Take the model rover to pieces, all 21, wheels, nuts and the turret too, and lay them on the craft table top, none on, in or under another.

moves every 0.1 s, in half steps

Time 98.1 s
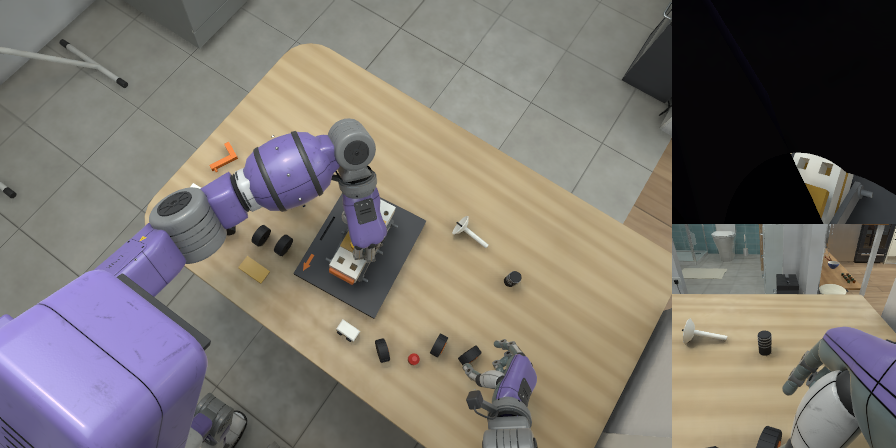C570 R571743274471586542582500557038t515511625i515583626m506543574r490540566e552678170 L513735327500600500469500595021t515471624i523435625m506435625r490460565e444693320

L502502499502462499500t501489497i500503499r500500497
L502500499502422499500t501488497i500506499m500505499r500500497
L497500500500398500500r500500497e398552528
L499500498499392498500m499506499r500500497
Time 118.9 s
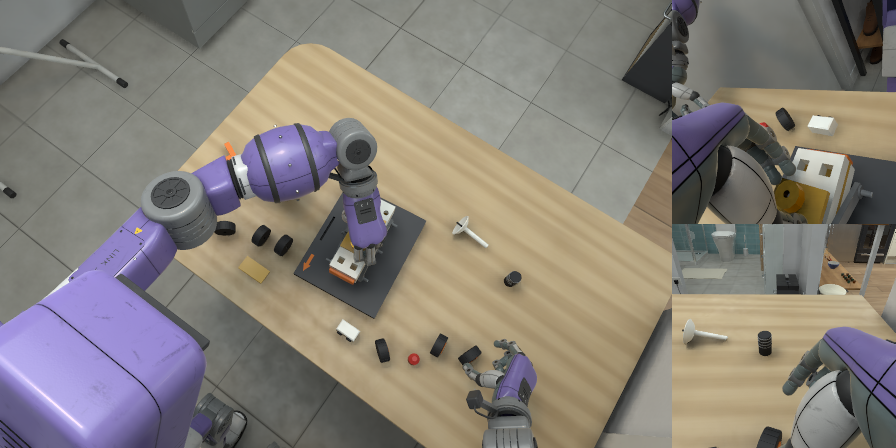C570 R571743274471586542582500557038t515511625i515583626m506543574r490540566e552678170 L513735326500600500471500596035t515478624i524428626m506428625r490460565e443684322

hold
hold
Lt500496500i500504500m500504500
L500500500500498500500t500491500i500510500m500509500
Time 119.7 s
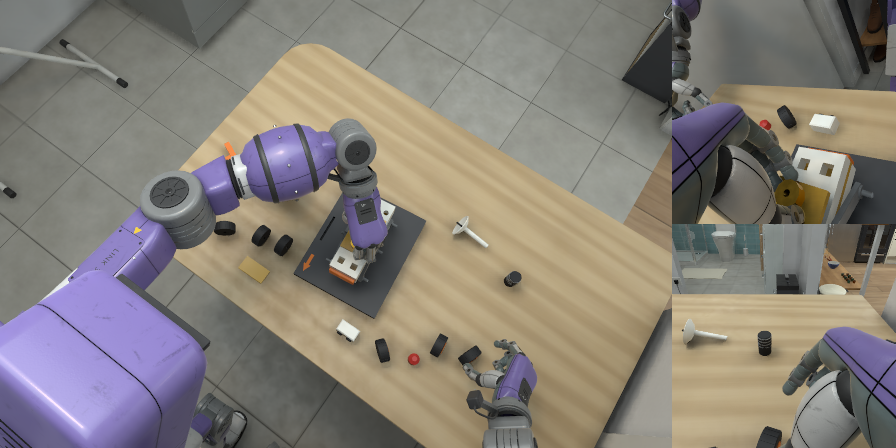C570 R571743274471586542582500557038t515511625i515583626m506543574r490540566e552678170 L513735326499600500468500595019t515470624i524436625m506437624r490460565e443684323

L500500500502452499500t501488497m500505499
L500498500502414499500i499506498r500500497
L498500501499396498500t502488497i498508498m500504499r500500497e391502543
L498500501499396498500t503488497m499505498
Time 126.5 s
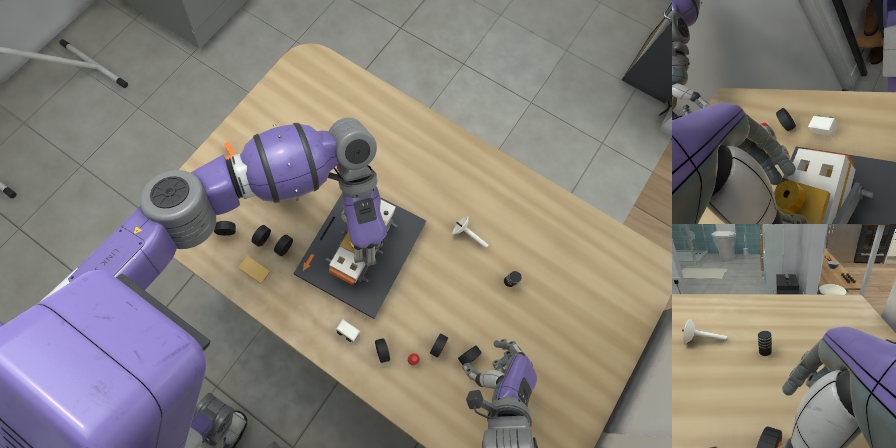C570 R571743274471586542582500557038t515511625i515583626m506543574r490540566e552678170 L513735326500600499471501596036t515479625i524428625m506428625r490460566e443684323

Lt500497500i500502500m500503500
L502502499501498502500t500491500i500508500m500509500
Lt500487500i500511500m500512500
L500500500500496500500t500489500i500511500m500508500
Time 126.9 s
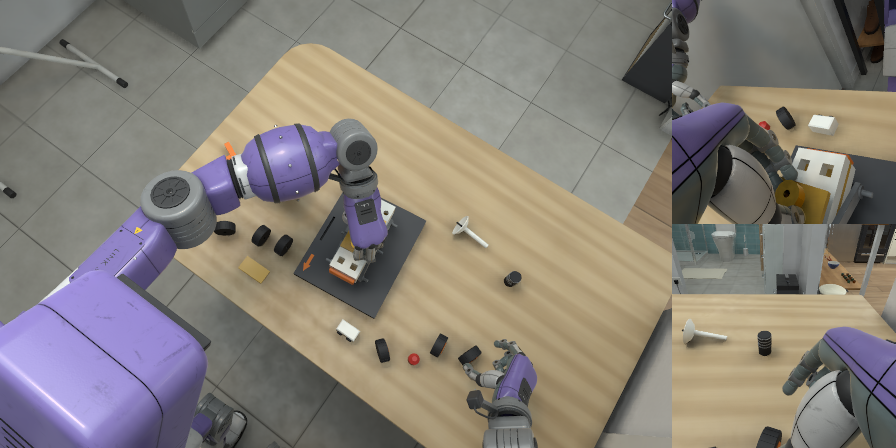C570 R571743274471586542582500557038t515511625i515583626m506543574r490540566e552678170 L513735326499600500470500595019t515471625i524436626m506437626r490460566e443684323

Lt501497499i500500499m500501499
L500500500500490500500t501492497i499501499m500501498r500500498e484496509
L501502502502452499500t502487495i499503498m500504497r500500497e441502532
L500500500502412499500
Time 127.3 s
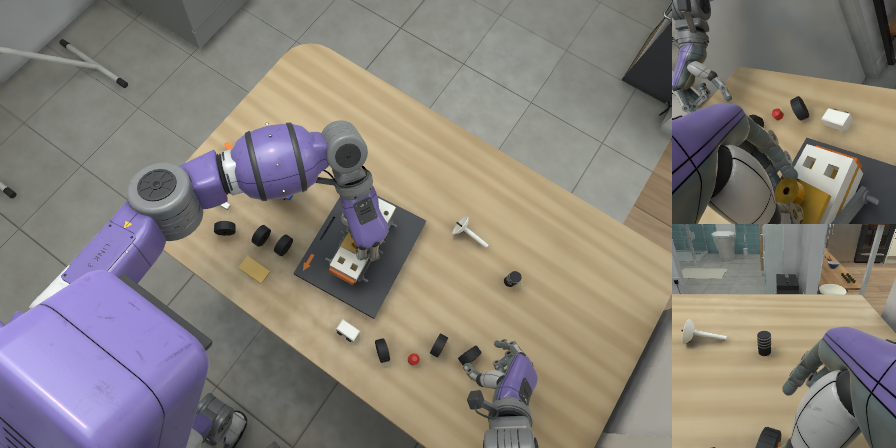C570 R571743274470586542582500557038t515511625i515583626m506543574r490540566e552678170 L513735327499600501447499585016t514468624i524436625m507438624r490460564e437684326

L497498500499396498500t502488496i499507498m499506498r500500497
L497498500499398498500i499508498r500500497e410490532
L500498500499406498500t502489497
L500498497499414498500r500500497
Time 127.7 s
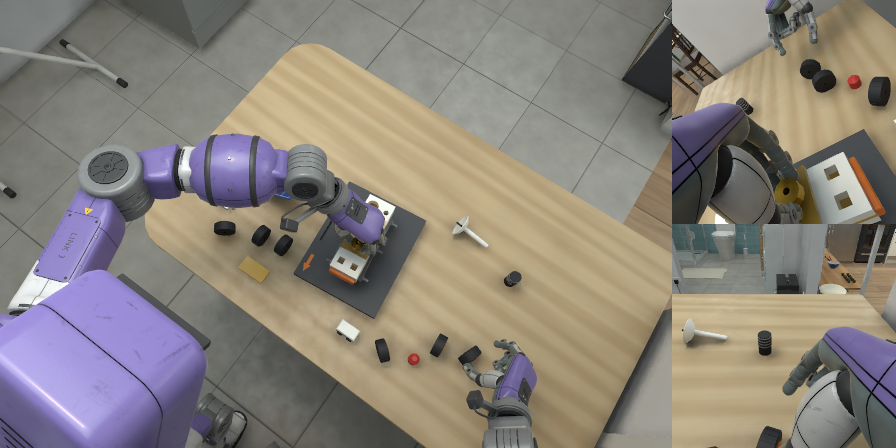C570 R571743274470586542582500557038t515511625i515583626m506543574r490540566e552678170 L513735327499600501407498536016t514468624i524437625m506438624r490460561e419683333

L499498498500414497500
L499500498502416499500t503487496i499506498r500499497
L502498499500414500500
L502498499500410500500
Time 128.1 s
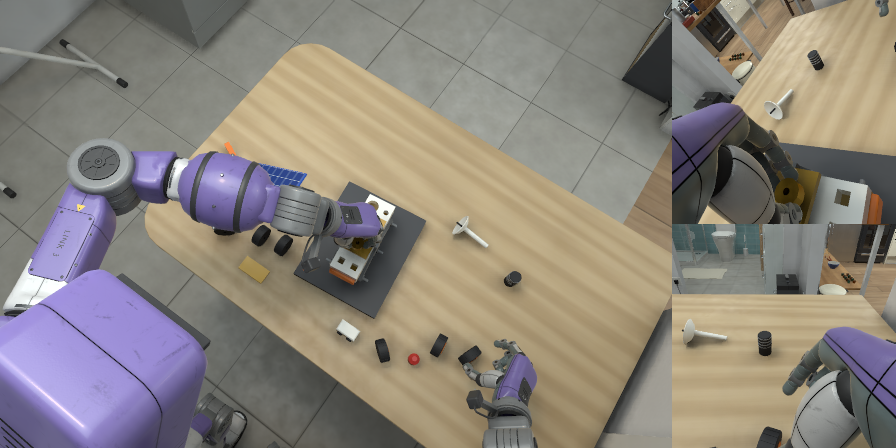C570 R571743274471586542582500557038t515511625i515583626m506543574r490540566e552678170 L513735326499600500406499467016t514468624i524437625m506438624r490459557e416679334

L502498499502400499500r500499499
L503498500502390499500
L503498500502386499500
L501498502503412500500t502494498i499503499m500502499
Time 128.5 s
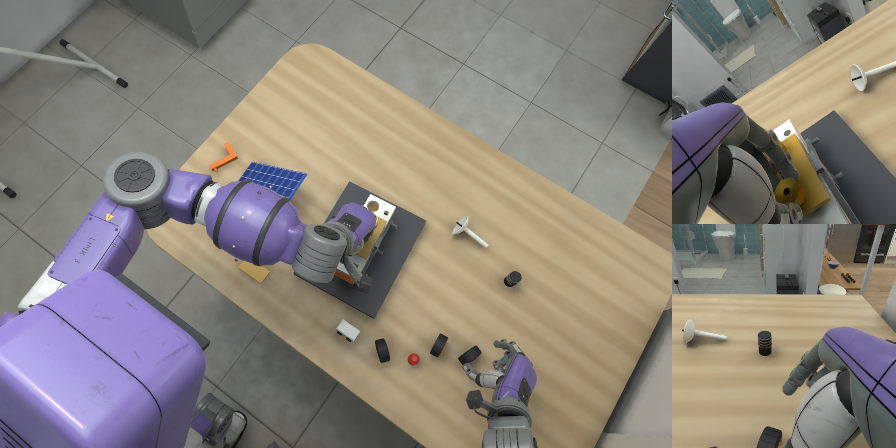C570 R571743274471586542582500557038t515511625i515583626m506543574r490540566e552678170 L513735326501600499449499414016t514468624i524437625m506439624r490458556e428683330

L501500502502458503500t500499500i500499500m500499500
L501500502501514502500t500501500e493490505
L500500500501568502500t500501500i500498500m500498500
L498500501500602500500t501501500i500498500m500498500
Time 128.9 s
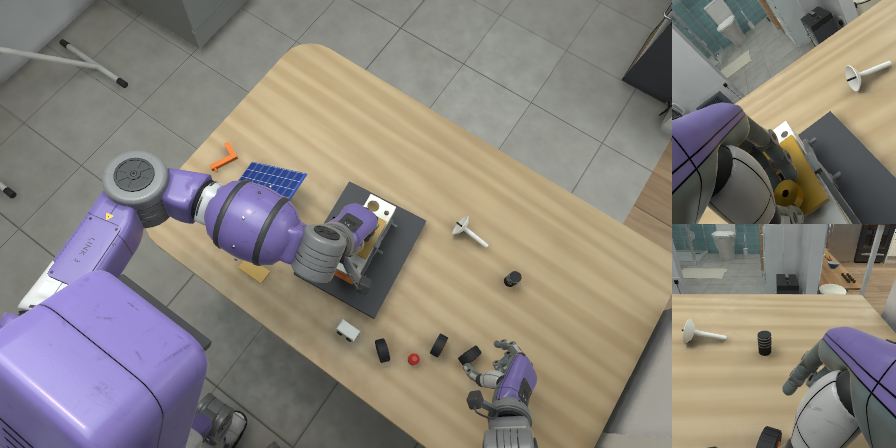C570 R571743274470586542582500557038t515511625i515583626m506543574r490540566e552678170 L513735326499600500438500422020t513471624i524435625m506437624r490458556e428683330

L498500501498614501500t500502500i500497500m500497500e421486524
L500500500500608500500t501507500i500494500m500492500r500501504
L501498502500598500500r500501505e465476510
L498500501499586498500r500501505
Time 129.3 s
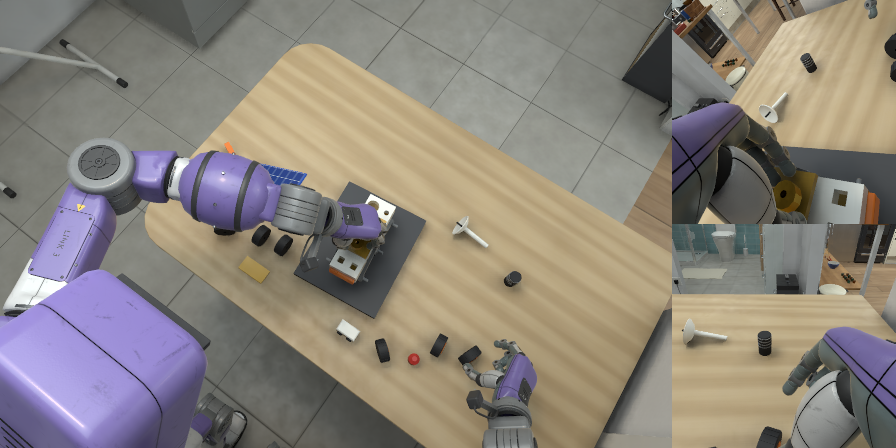C570 R571743274471586542582500557038t515511625i515583626m506543574r490540566e552678170 L513735326499600501401499486033t514477624i524429625m506429625r490459561e416679334

L500498503499582498500m501498501r500501505
L500500503497582500500r500501504
L503500500497586500500i500500501r500500503
L503500500499590498500r500500502
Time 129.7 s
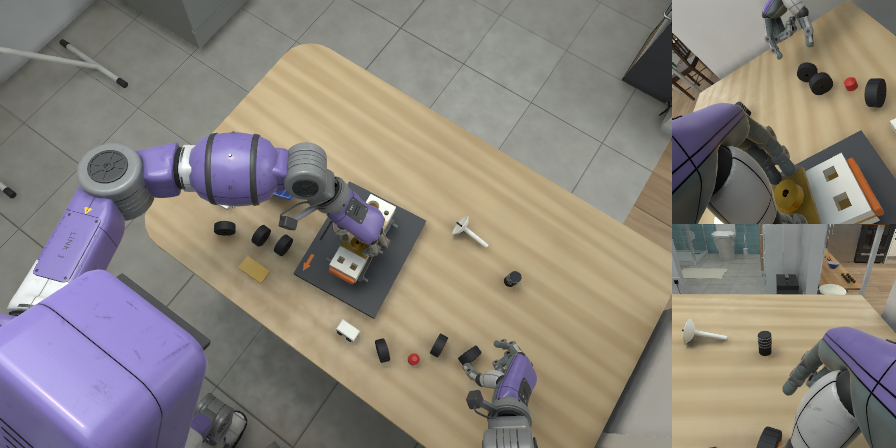C570 R571743274471586542582500557038t515511625i515583626m506543574r490540566e552678170 L513735326499600500411499546035t514478624i524428625m507428625r490460565e419682333

L502500499500598500500
L500500500500604500500
L500500500500606500500t501499501i500503500m500502500
L502500499500572500500t501494501i500509500m500508500
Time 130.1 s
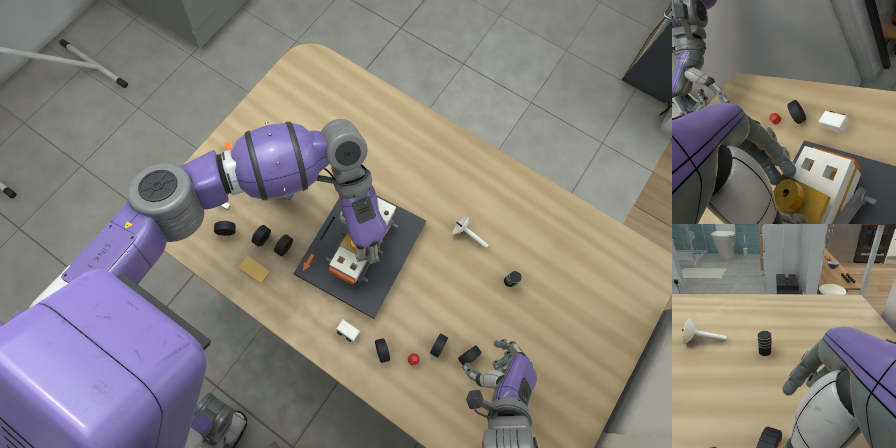C570 R571743274471586542582500557038t515511625i515583626m506543574r490540566e552678170 L513735326501600499465501594033t515478624i524430626m507429625r490460566e438684326

L502500499501528502500t500488500i500513500m500512500
L497500502t500488500i500507500m500511500
L498500501503498500500t500497500i500505500m500506500
L500500500501496502500t501496498i499505498m500501499
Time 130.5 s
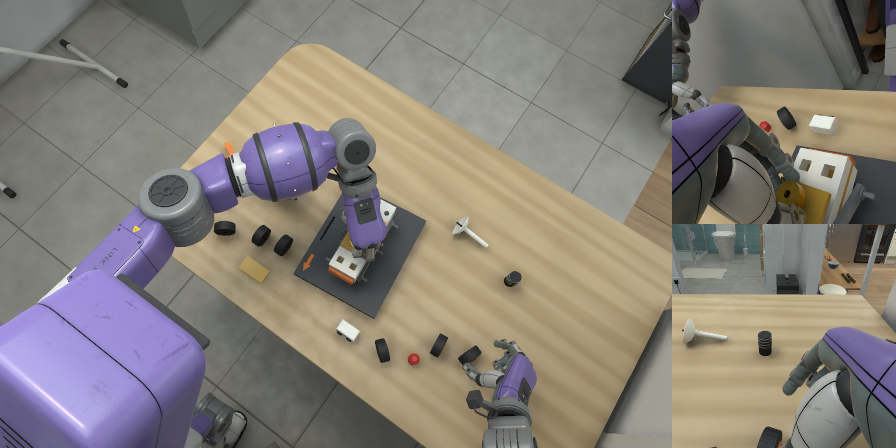C570 R571743274471586542582500557038t515511625i515583626m506543574r490540566e552678170 L513734326500600500469500595018t515472625i524438627m507439626r490460566e442683323

L500502500500494500500t502491496i499508497m499503497r500499498
L501502502500460500500t502488496r500500497
L500500503500418500500i499507498m500503499e405506545
L497498502500398500500t502488497i498508498m500503499r500500497
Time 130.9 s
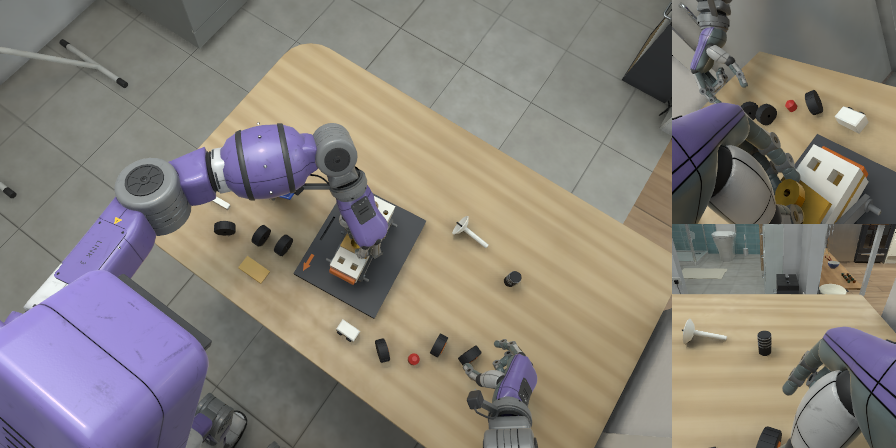C570 R571743274470586542582500557038t515511625i515583626m506543574r490540566e552678170 L513735327499600501434499575016t514470624i525438626m506439625r490460563e432685328

L497498500502398499500t502487497i498510497m500504499r500500497
L499500498502402499500t503486497i498511497m500506498r500500497
L499500498499408498500t504486496r500500497
L500500497498412497500m500505498e469492507
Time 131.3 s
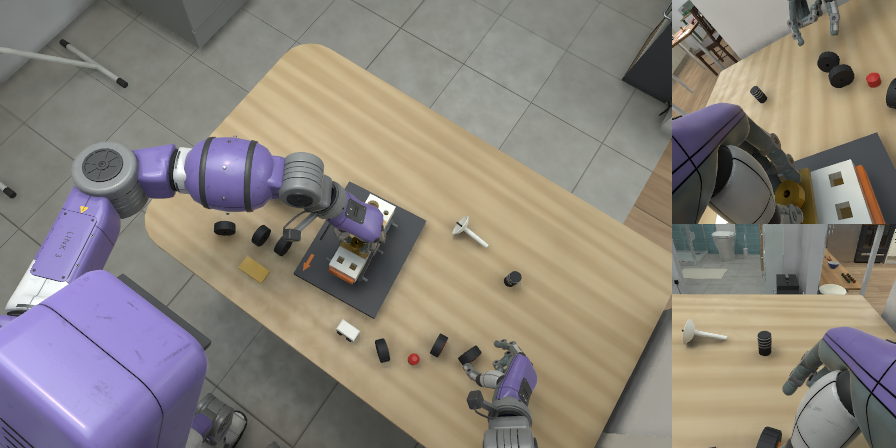C570 R571743274470586542582500557038t515511625i515583626m506543574r490540566e552678170 L513735327499600500401499515016t513470624i525439626m506440625r490460559e417681334

L500500497499412498500t505485496r500499497e484508502
L500500500502408499500
L500500500502400499500
L502500499502394499500r499499499
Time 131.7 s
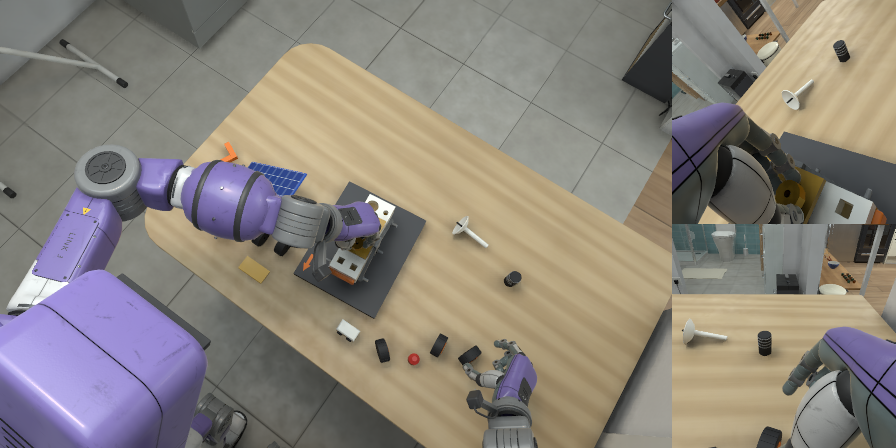C570 R571743274471586542582500557038t515511625i515583626m506543574r490540566e552678170 L513735327499600500415499448016t514470624i525439626m506440625r490459557e417683333

L502500499502388499500
L502500499503390500500t505486496r500499499e585510472
L502500499501416502500t502493498i499505498m500502499
Lt499500500i500499500m500499500r501501501
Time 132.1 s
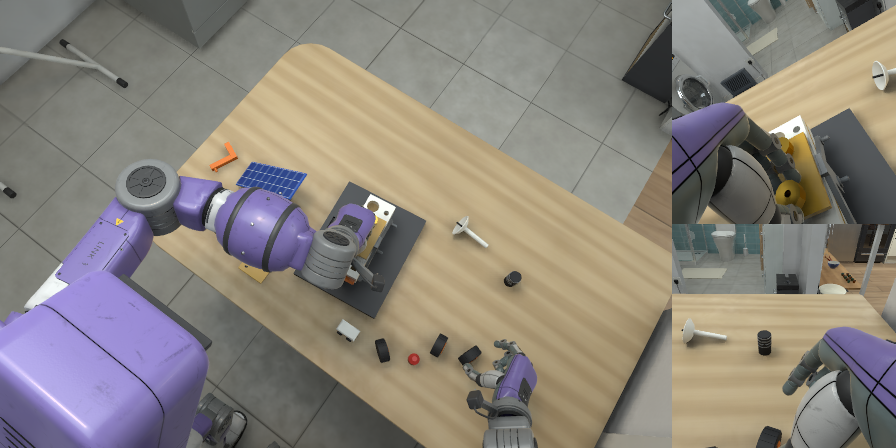C570 R571743274470586542582500557038t515511625i515583626m506543574r490540566e552678170 L513734326500600500465499406016t514471624i525439626m506439625r490458556e432686328

L500500500501522502500t500501500r500501501
L500500500500572500500t501501500i500498500m500498500
L500500500500602500500t501502500i500498500m500498500e424486527
L499500498500612500500t500503500i500497500m500496500
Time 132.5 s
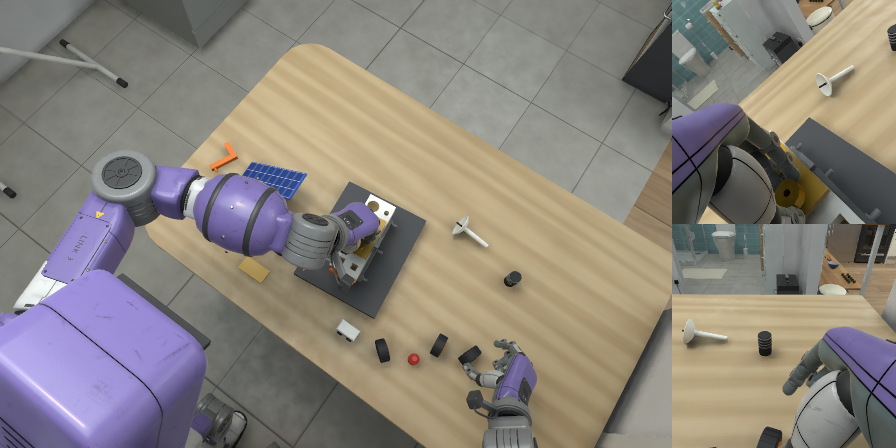C570 R571743274471586542582500557038t515511625i515583626m506543574r490540566e552678170 L513735326499600500428499431021t514473624i525437626m506437625r490459557e423685332

L499500498499606498500t500508500i499490499m500490500r500501504e446478516
L498500501499594498500t501506500m500490500r500501505
L500498503499586498500t501503500i499494499m500494500r500501506
L502496503497584500500m500499500r500500505
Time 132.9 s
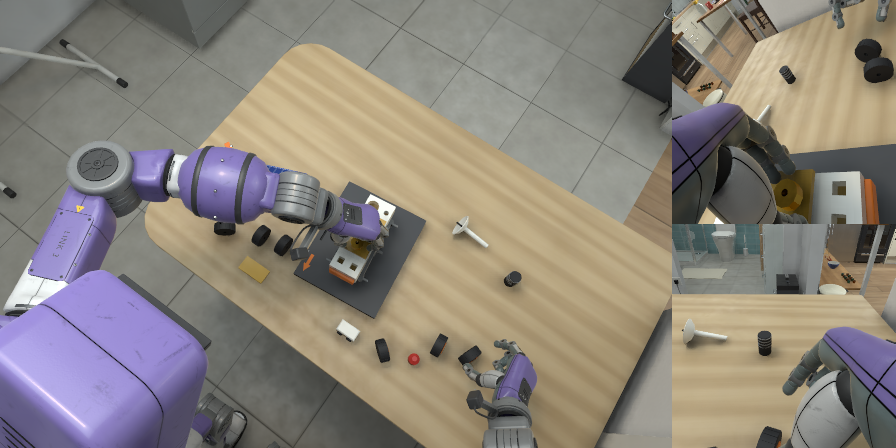C570 R571743274471586542582500557038t515511625i515583626m506543574r490540566e552678170 L513735326499600501400499504037t515479624i524427625m506427625r490460563e415681334

L502498503497584500500i500501500r500500504
L503500500499586498500
L500502500500592500500
L500500500500600500500e582504474
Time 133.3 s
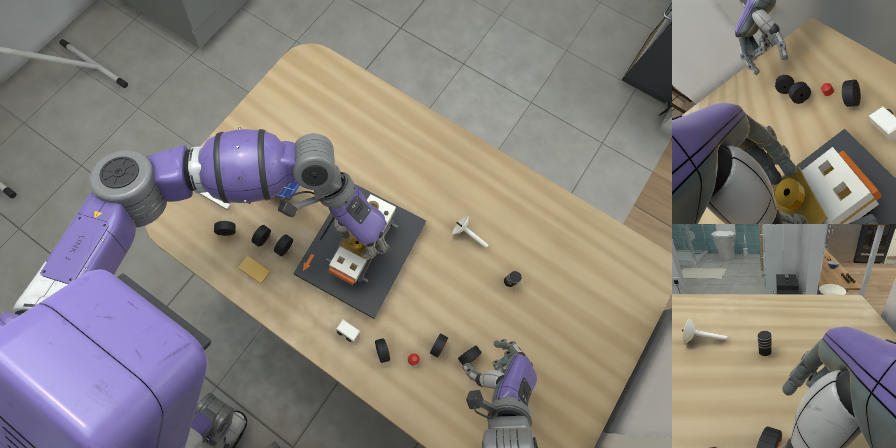C570 R571743274471586542582500557038t515511625i515583626m506543574r490540566e552678170 L513735327499600501417499556035t515479624i524428625m506428625r490460566e423685332

L502500499500606500500
L502500499500598500500
L500500497498566501500
L499498498501524502500
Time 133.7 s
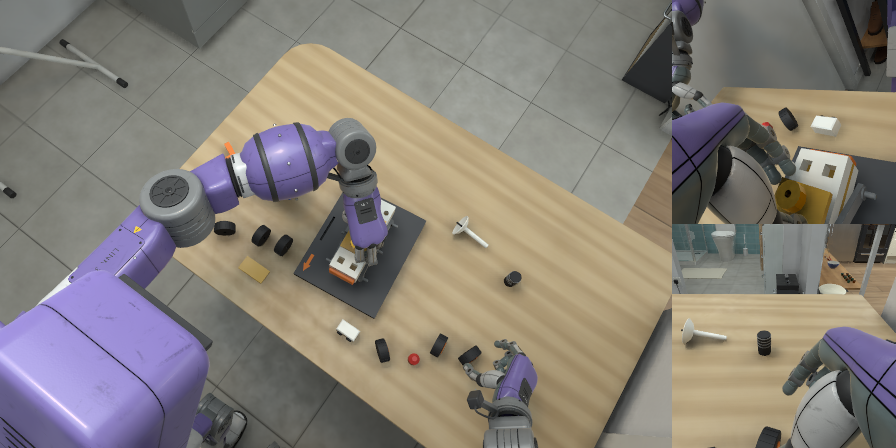C570 R571743274470586542582500557038t515511625i515583626m506543574r490540566e552678170 L513734326500600499471501596035t515479624i524428625m506428625r490460566e442684323

hold
hold
Lt500497500i500502500m500502500
L501500502501498502500t500491500i500508500m500508500
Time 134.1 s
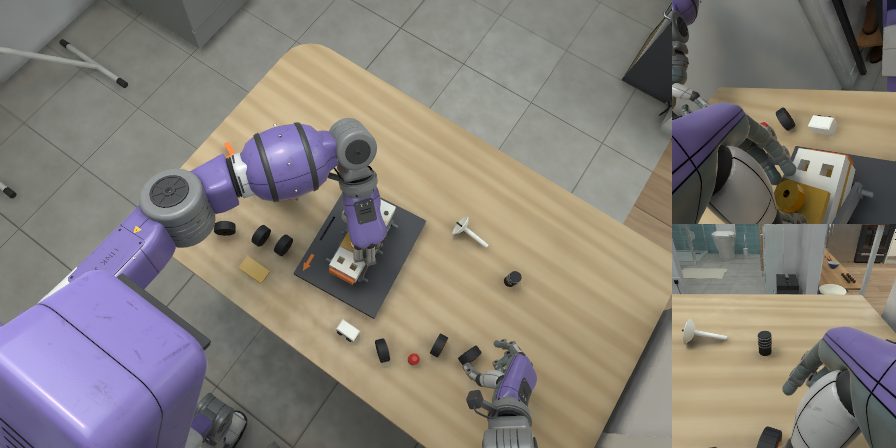C570 R571743274471586542582500557038t515511625i515583626m506543574r490540566e552678170 L513734326500600500471500596034t515478624i524429625m506428625r490460566e443683323

L500500500500496500500t500488500i500511500m500511500
L500500500500496500500t500489500i500511500m500511500
Lt501497499i499500500m500500499
L500502500500498500500t501493497i499502498m500500498r500500498
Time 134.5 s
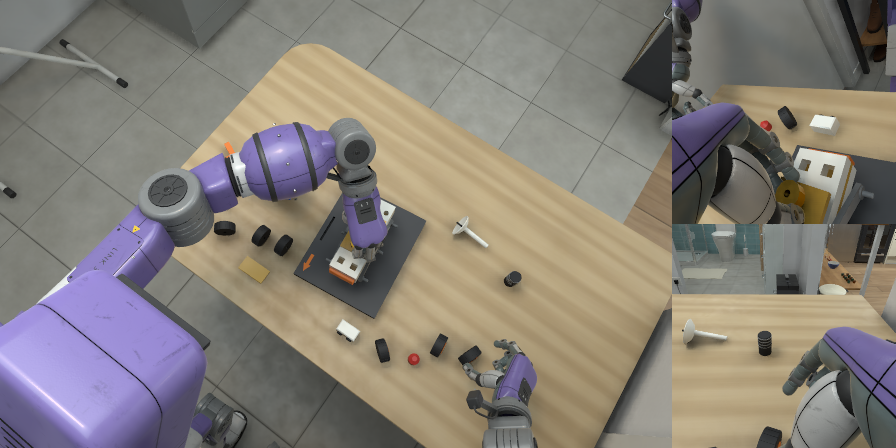C570 R571743274471586542582500557038t515511625i515583626m506543574r490540566e552678170 L513734326500600500469500595019t515471625i524436626m506437625r490460566e442683323

L500502500500496500500t502487495i498504497m500502497r500500497
L500500500500490500500
L500500500500454500500t502488497i499507499m500505499r500500497e442504529
L500500500500414500500r500500497
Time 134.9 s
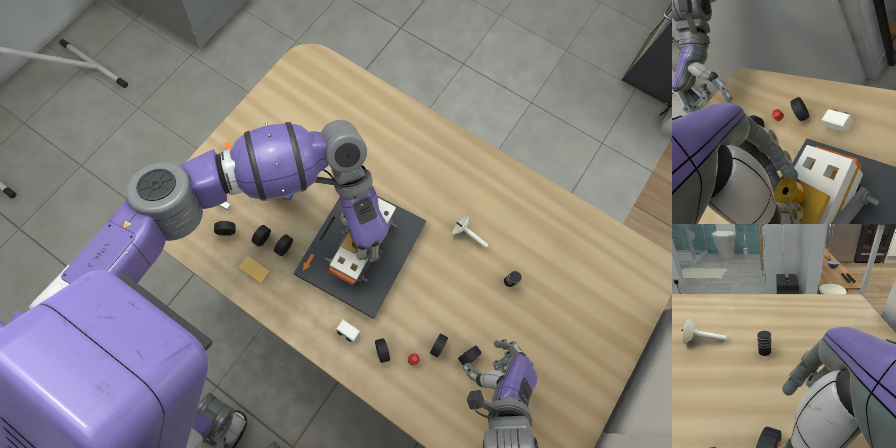C570 R571743274470586542582500557038t515511625i515583626m506543574r490540566e552678170 L513735327499600501446499584017t514468623i524436625m507437624r490460562e437684326

L497500500500394500500i499507498m499505499
L498500501500398497500r500499497e409488530
L500500500500406497500
L502500499499412498500
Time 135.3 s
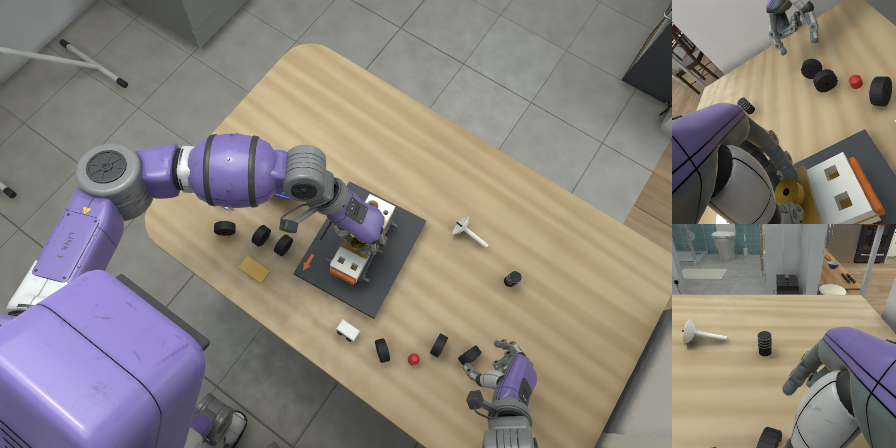C570 R571743274471586542582500557038t515511625i515583626m506543574r490540566e552678170 L513735327499600501404499528016t514469624i524437625m506438624r490459559e418682333

L500500497499414498500r500499498
L499500498499414498500
L500500500499416498500
L502500499500410500500r500499499
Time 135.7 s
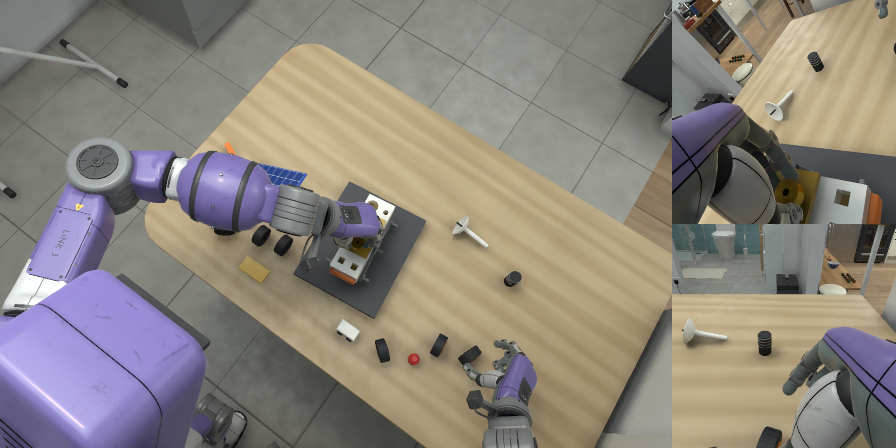C570 R571743274471586542582500557038t515511625i515583626m506543574r490540566e552678170 L513735326500600500406499466016t514469624i524437625m506438624r490458557e415679334

L502500499500398500500
L503500500502390499500
L503500500501388502500
L503498500501412502500
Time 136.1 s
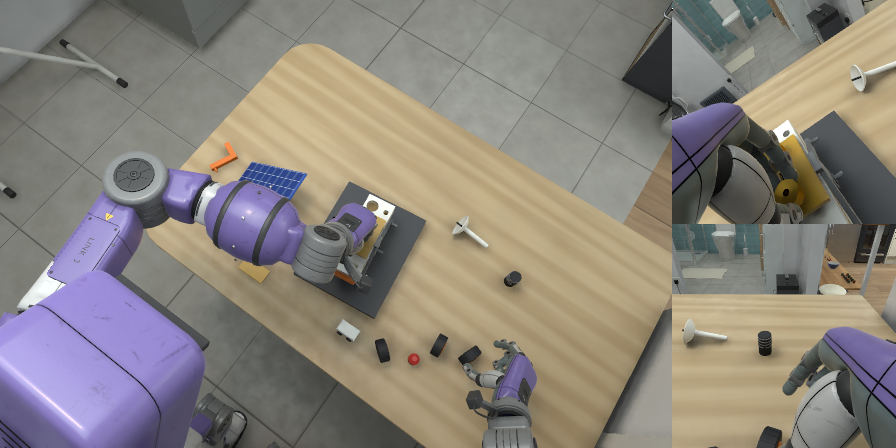C570 R571743274471586542582500557038t515511625i515583626m506543574r490540566e552678170 L513734326500600499449500414016t514469624i524437625m506438624r490457556e428683330

L501496502501454502500e538500485
L498496501
L498494501
L500496500
